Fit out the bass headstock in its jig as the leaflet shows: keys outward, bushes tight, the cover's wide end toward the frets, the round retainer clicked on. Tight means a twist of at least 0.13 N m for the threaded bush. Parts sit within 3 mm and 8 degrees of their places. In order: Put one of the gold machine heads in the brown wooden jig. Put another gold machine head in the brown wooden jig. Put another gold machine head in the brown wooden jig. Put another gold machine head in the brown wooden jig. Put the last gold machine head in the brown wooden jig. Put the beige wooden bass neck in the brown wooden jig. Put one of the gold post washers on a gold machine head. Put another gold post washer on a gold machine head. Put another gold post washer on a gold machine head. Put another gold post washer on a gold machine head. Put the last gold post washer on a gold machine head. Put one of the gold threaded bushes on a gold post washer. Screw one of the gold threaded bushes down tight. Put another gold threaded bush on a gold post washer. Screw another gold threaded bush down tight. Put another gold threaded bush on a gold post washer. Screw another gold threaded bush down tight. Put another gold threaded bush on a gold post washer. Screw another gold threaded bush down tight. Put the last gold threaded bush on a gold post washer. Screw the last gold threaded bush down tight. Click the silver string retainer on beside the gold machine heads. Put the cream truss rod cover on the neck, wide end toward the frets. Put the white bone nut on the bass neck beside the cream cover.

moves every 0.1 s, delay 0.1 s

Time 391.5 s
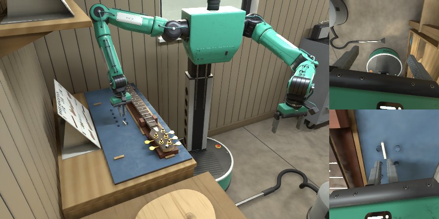C532 R435696545500600500416500446014e412563591 L633664463500600500402500480110e680620543

hold
hold
hold
R500508499500499500500
R500517499
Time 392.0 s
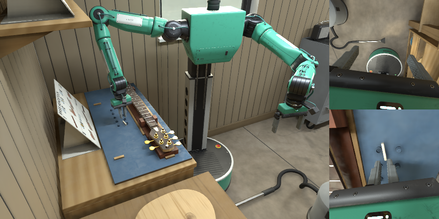C532 R435698545500600500416500446014e412564590 L633664463500600500402500480110e680620543

R500518500
R500513500
R501506501
R501501502
hold
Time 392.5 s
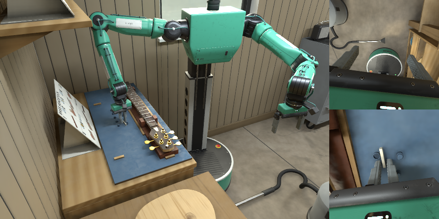C532 R435706545500600500416500445014e411571586 L633664463500600500402500480110e680620543

R501499501
R501499501500500500486
hold
hold
hold
